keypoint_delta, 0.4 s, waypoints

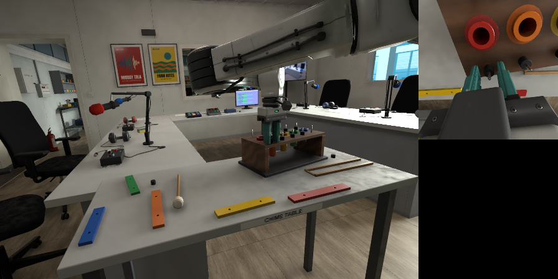R 221 203 735, 0 100 0, 90 0 44, 32. Base. Camera 340, -2 25 97, 100 6 0

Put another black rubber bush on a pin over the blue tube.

R505480500500500500500500500 B500500500
